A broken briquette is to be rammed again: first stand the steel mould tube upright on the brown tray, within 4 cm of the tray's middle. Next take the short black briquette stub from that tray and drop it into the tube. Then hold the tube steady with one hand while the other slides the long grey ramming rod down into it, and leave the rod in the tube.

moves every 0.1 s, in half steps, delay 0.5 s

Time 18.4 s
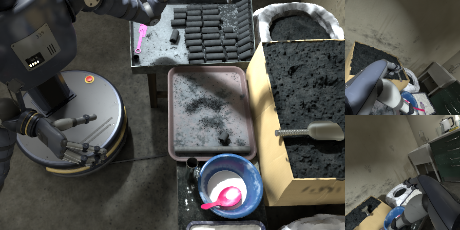C562 R458668327591535524533478408096t515488623i521606624m504606625r487607622l472604602e366723313 L534660439496523403400503505096t515512623i521394624m504394625r487393622l472396602e483725488

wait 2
Ri501500500r500489501l500498501
Ri502500500m501500500r500458494l502476507
Rm502500500r502437467l506446496
Rr503449447l507439468
Ri501500500r502476456l505461455
Rr501496479l501489465
R500500500l500501483
Rr500500498
Rr500501496l501500497
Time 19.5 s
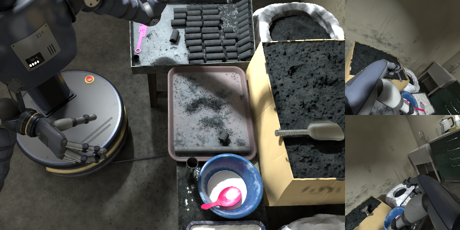C562 R458668327591535524533478408096t515488623i523605624m505606625r488563614l474577609e366723313 L534660439496523403400503505096t515512623i521394624m504394625r487393622l472396602e483726488

Li501500500r500511501l500502501
Rr500500498 Li502500500m501500500r500542494l502524507
Rr500500499 Lm502500500r502564467l506554496
Li502500500r503551448l507561468
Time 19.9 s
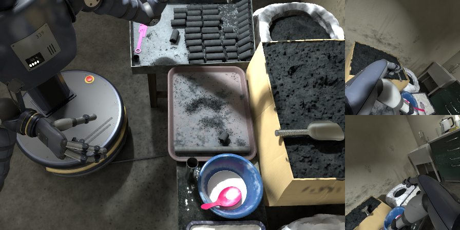C562 R458668327591535524533478408096t515488623i524605624m506606625r490539570l478539563e366723313 L534660439496523403400503505096t515512623i521394624m504394625r487393622l472396602e483726488

Lr502524456l505539455
Lr501504479l501511465
Ll500499483
Lt500499500i500501500m500501500r500499495
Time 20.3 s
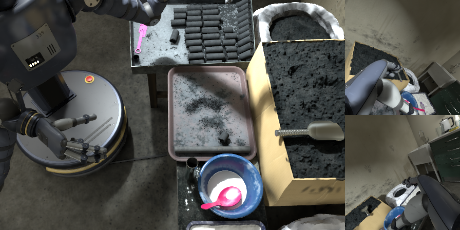C562 R458668327591535524533478408096t515488623i524605624m506606625r490540567l479539560e366723313 L534660439496523403400503505096t515512623i522395624m504394625r487409622l472402605e483726488

L499504490503502497500t500491501i500512501m500509500l501500497
L497512476509506492500t500489501i500515501m500512500
L496524459515512487500t500486501i500512500m500512500
L494532444520516483500t500494500m500505500
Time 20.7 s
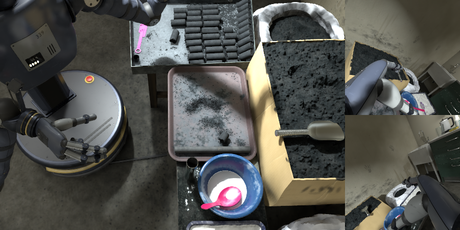C562 R458668327591535524533478408096t515488623i524605624m506606625r490540566l479539560e366723313 L534660439496523403400503505096t515512623i524395624m506394625r490461571l479462566e483726488

L494536436521518479500t500495500m500505500
L493536434523518477500t500496500i500502500m500502500l500500499
L493536434524518479500t500491501i500504501m500505500r500500497l500500498
L493536434524518479500t500499500i500500501m500502500r500500499l500500499
